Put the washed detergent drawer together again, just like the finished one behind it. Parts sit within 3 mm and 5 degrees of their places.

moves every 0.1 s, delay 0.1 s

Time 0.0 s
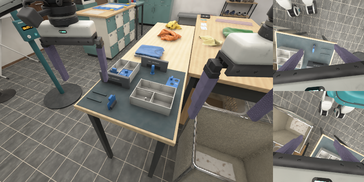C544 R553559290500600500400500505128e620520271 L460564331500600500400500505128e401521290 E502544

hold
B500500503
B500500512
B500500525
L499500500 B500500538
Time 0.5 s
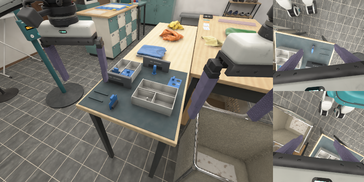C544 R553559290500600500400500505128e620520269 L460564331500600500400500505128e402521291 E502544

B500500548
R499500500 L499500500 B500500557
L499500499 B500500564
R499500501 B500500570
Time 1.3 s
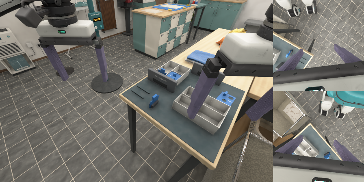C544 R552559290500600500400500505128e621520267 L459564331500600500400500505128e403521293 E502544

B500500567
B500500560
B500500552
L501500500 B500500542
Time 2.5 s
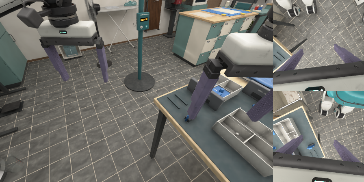C544 R553559290500600500400500505128e620520269 L460564331500600500400500505128e401521288 E502544

B557500500
B561500500
B563500500
B563500500
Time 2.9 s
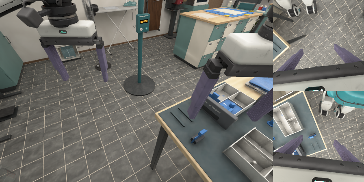C544 R553559290500600500400500505128e620520267 L460564331500600500400500505128e401521287 E502544

B560500500
B554500500
B545500500
B536500500
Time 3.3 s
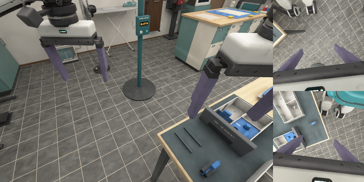C544 R553559290500600500400500505128e620520268 L460565331500600500400500505128e401521287 E502544

B525500500
B513500500
B503500497
B499500487
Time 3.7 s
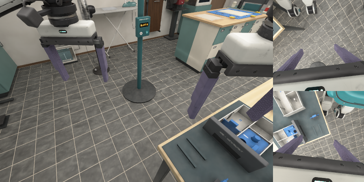C544 R553559289500600500400500505128e620519270 L460565331500600500400500505128e401521290 E502544

B499500472
R502500500 L501500501 B500500457
L502500501 B501500446
B501500437
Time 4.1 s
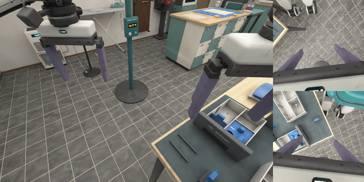C544 R553559289500600500400500505128e619520273 L460564331500600500400500505128e400521288 E502544

B501500432
B500500430
B500500431
L500500500 B500500435
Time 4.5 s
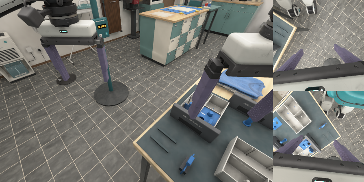C544 R553559289500600500400500505128e618520273 L460564331500600500400500505128e400521288 E502544

B500500443
B500500453
B500500466
B500500480
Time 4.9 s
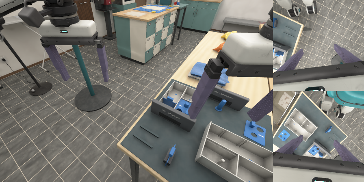C544 R553559289500600500400500505128e619520272 L460564331500600500400500505128e401521289 E502544

L499500500
R499500501 L498500499
hold
L500500500
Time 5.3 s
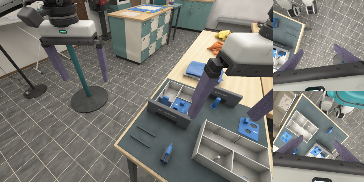C544 R553559290500600500400500505128e620520270 L460564331500600500400500505128e402521290 E502544

hold
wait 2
E495500
E473502
E442504
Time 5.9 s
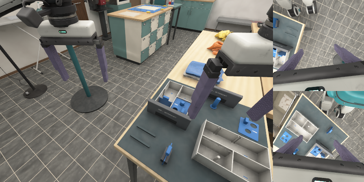C544 R552559290500600500400500504128e620520271 L459564331500600500400500504128e401521290 E502544

E411506
E393507
E395506
E417505
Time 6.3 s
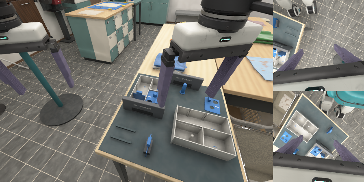C545 R531558303500600500404500472128e600519306 L429564312500600500404500473128e387520255 E484545

E450503
hold
hold
hold
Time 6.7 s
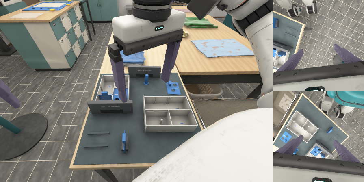C546 R509558308500600500416500446128e575519331 L409564288500600500415500447128e384520221 E467546

hold
hold
hold
R503506507500502500497e508500498
R506513514500505500490e518499495
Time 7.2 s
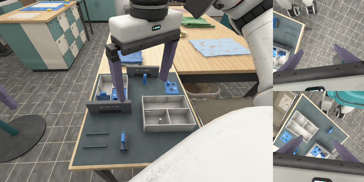C546 R508558308500600500416500446128e574519331 L408564287500600500416500446128e385520220 E467546

R511519522500508500500e525500492
R514524527500510500500
R515527530500511500488
R515528530501511500486
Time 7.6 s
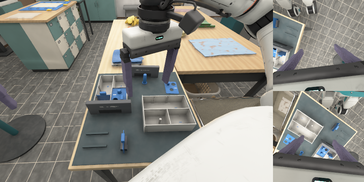C546 R513567318501600499410500457111e583520329 L408563287500600500416500446128e385520220 E467546

R514528530501510500500e521512493
R513526529501510500496
R510520524501509500500
R508514517500506500500
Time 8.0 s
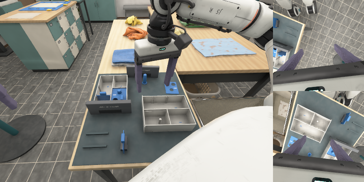C546 R519579331501600500404501472100e592527326 L408563287500600500416500446128e384520220 E467546

R505507509500503500500
hold
R500500500501500500500
hold
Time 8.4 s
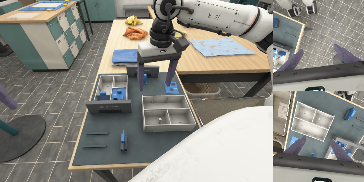C546 R521582334501600500403500476100e594529325 L408564287500600500416500446128e384520220 E467546

R499500502500500500495
R498501509500501500500
R498504517500503500485
R496507527500505500500
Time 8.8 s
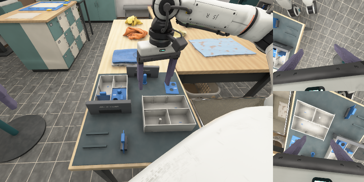C546 R521583337501600500403501477100e594529325 L408564287500600500416500446128e385520220 E467546

R494510536500506500475
R494511540501506500500
R494511541501506501490
R494511540501506501500
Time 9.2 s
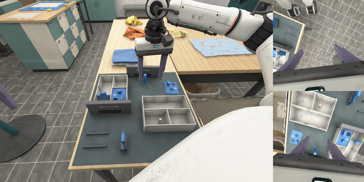C546 R518587353501600500401500486066e589530328 L408564287500600500416500446128e385520220 E467546

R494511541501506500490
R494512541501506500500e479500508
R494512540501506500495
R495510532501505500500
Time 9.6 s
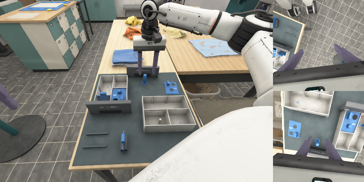C546 R516593371500600499400500495050e581532331 L408564287500600500416500446128e385520220 E467546

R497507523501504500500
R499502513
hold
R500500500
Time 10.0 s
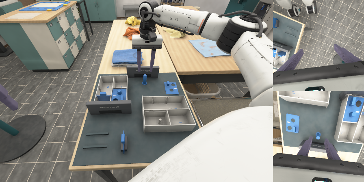C546 R515595379500600499400500500050e574533333 L408564287500600500416500446128e384520220 E467546

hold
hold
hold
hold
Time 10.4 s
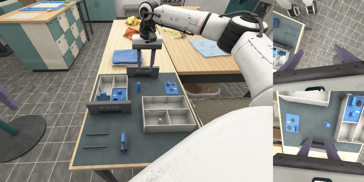C546 R515595379500600500400500500050e574533333 L408564287500600500416500446128e384520220 E467546

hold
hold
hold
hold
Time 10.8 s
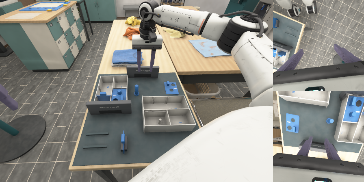C546 R515595379500600500400500500050e574533333 L408564287500600500416500446128e384520220 E467546

R497501495
R494502490500500500503
R491502484
R490502480500499500496
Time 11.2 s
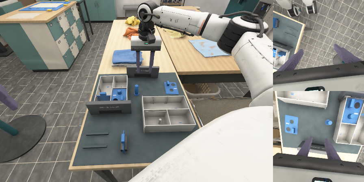C546 R513596376500600500400500500050e575533333 L408564287500600500416500446128e384520220 E467546

R489502478
R488503477500499500492
R488503477
R488504479500499500496
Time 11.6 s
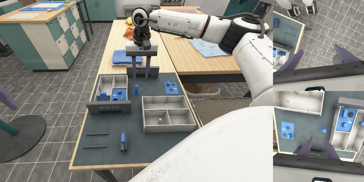C546 R508597366500600501400501499045e575533333 L408564287500600500416500446128e384520220 E467546

R489507482
R491511485
R495517491
R498522496
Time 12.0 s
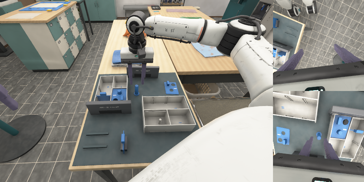C546 R504601359500600501400500498044e575535333 L408564287500600500416500446128e384520220 E467546

R499521499
R499515500e500503501
R499507500
R500501500
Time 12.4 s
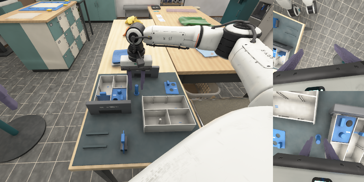C546 R503608358501600501400501498044e574537333 L408564287500600500416500446128e384520220 E467546

hold
hold
R500500500500499500493
R501500500500499500485
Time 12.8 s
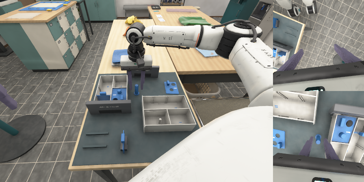C546 R503608358500600501400500498044e574537333 L408564287500600500416500446128e385520220 E467546

hold
R500500501500500500478
hold
R500500500500500500492
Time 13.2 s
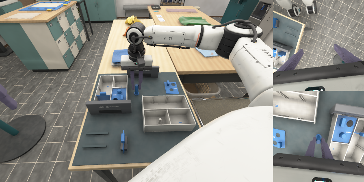C546 R503608359500600501400500497022e574537333 L408564287500600500416500446128e384520220 E467546

hold
R501500500499500500491
hold
R500501501
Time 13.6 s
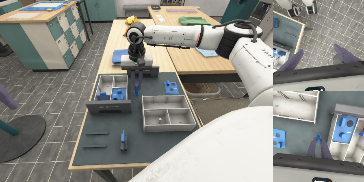C546 R504608359500600500400500497018e574537333 L408564287500600500416500446128e385520220 E467546

hold
hold
hold
R500494500
R500486500
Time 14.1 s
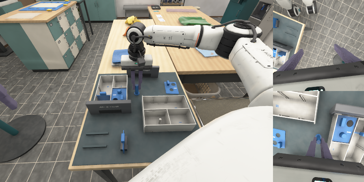C546 R504608359500600500400500497018e574537333 L408564287500600500416500446128e384520220 E467546

R500476500
R501470499
R502470497500500500500
R504474494
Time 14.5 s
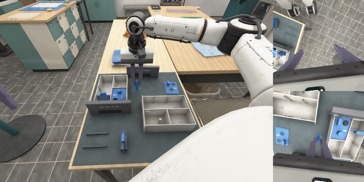C546 R504598359500600500400500497018e575533333 L408564287500600500416500446128e385520220 E467546

R508483487
R512491479
R515497474
R515500472
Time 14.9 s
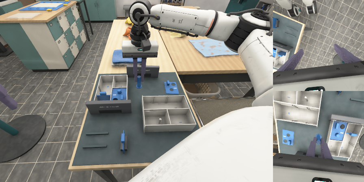C546 R507590353500600501400500497018e579531332 L408564287500600500416500446128e385520220 E467546

R515501471e518498493
R515500471
R515500471
R516500472
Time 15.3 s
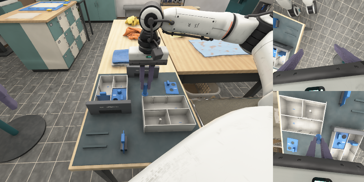C546 R514590340500600501400500497018e588531328 L408564287500600500416500446128e385520220 E467546

R516500473
R516500473
R516500473
R517499473
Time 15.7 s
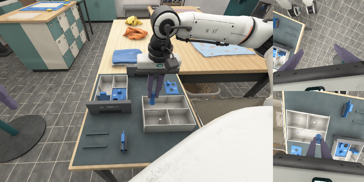C546 R521590328500600501400500497018e596532324 L408564287500600500416500446128e384520220 E467546

R516501473
R514504475
R509507483
R504509492
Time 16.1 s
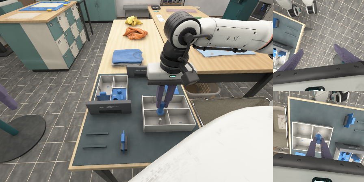C546 R528591316500600501400500497018e602533320 L408564287500600500416500446128e384520220 E467546

R501507497
hold
hold
hold
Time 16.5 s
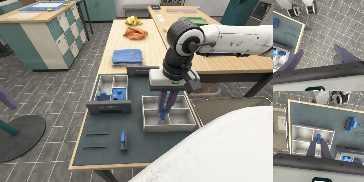C546 R529594314500600500400500497018e603533319 L408564287500600500416500446128e384520220 E467546

R499502500
R499504500
R499507500
R498509500
R498507501
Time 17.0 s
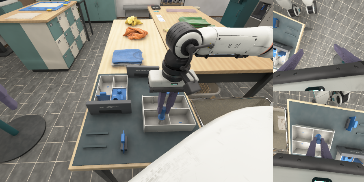C546 R528595314500600500400500497018e603534320 L408564287500600500416500446128e384520220 E467546

R499505501
hold
hold
hold
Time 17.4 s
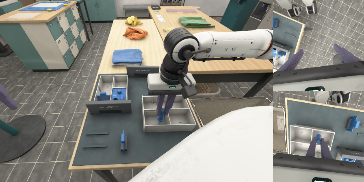C546 R528598314500600500400500497018e603535320 L408564287500600500416500446128e384520220 E467546

R499501500
R499503499
R500504499499500500500
R500504499
R500504500
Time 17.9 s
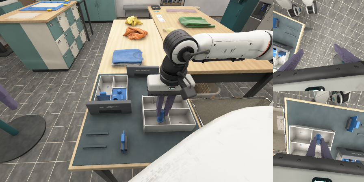C546 R528599314500600500400500497018e603535320 L408564287500600500416500446128e385520220 E467546

R500505500
R500506500
R499505500e499497500 Le500501500
hold
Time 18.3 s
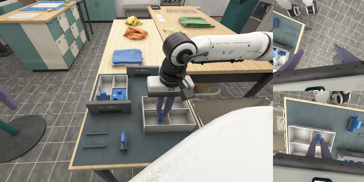C546 R528601314500600499400500497018e603536320 L408564287500600500416500446128e384520220 E467546

hold
hold
R500501500
R499503500
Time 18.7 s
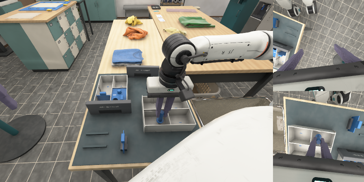C546 R527601314501600499400501497018e602534320 L408564287500600500416500446128e384520220 E467546

R499505500
R499506500
R499506500
R500506499
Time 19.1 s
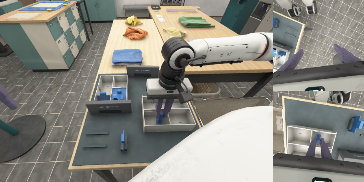C546 R527603314501600499400501497018e602535320 L408564287500600500416500446128e384520220 E467546

R500507499
R500507500
R500507500
R500507499
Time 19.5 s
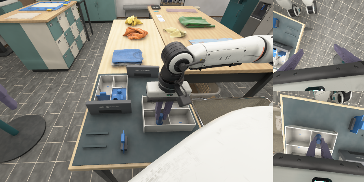C546 R527606314500600499400500497018e602536320 L408564287500600500416500446128e384520220 E467546

R500506499
R499506499
hold
hold
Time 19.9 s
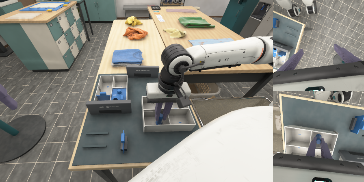C546 R527607314500600500400500497018e602536320 L408564288500600500416500446128e384520221 E467546

R499507499
R499508499
R499509499
R500510499
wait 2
R499508499
R499505499
R499503499
R499501499
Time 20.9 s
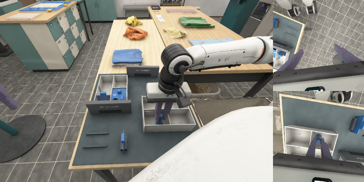C546 R527607314500600500400500497018e602536320 L408564288500600500416500446128e384520220 E467546

R499499500
R500497500
R500497500
R500498500
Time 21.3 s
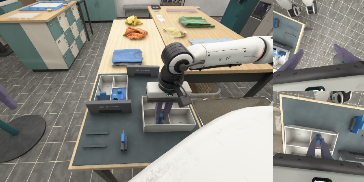C546 R528606314500600499400500497018e603536320 L408563287500600500416500446128e385520220 E467546

hold
hold
R500500500501500499514
R501500500502500499512
R501501500
